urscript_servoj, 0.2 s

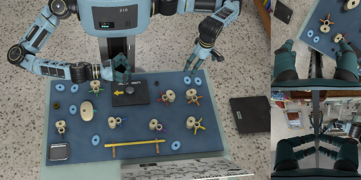R joints 50 47 -58 123 -47 31 30, 375 60 212, -5 100 -1, -100 -5 2, 4, tips 19 -8 106, 19 12 108, -19 13 107, -19 -7 107. L joints 91 85 -66 123 -75 111 -14, 352 345 179, 0 0 -100, 57 -82 0, 112, tips 19 66 131, 19 -66 131, -19 -66 131, -19 66 131. Torso joints 615. Base. Camera 1106 1 1219, -53 5 -85, 8 100 1
servoj([0.8734, 0.8235, -1.0172, 2.1381, -0.8268, 0.5422, 0.5155]) # right
rq_move(247) # right
set_thumb([0.019, -0.008, 0.106]) # right
set_index([0.019, 0.012, 0.108]) # right
set_middle([-0.019, 0.013, 0.107]) # right
set_ring([-0.019, -0.007, 0.107]) # right
servoj([1.5960, 1.4865, -1.1570, 2.1505, -1.3170, 1.9297, -0.2482]) # left
rq_move(0) # left
set_thumb([0.019, 0.066, 0.131]) # left
set_index([0.019, -0.066, 0.131]) # left
set_middle([-0.019, -0.066, 0.131]) # left
set_ring([-0.019, 0.066, 0.131]) # left
set_torso([0.615])
set_base([0.000, 0.000, 0.0000])

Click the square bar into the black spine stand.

servoj([0.8674, 0.8297, -1.0132, 2.1469, -0.8245, 0.5356, 0.5138]) # right
rq_move(255) # right
set_thumb([0.019, -0.001, 0.101]) # right
set_index([0.019, -0.002, 0.095]) # right
set_middle([-0.019, -0.002, 0.095]) # right
set_ring([-0.019, 0.006, 0.095]) # right
servoj([1.5971, 1.4848, -1.1562, 2.1500, -1.3163, 1.9314, -0.2467]) # left
set_base([0.000, 0.000, -0.0002])
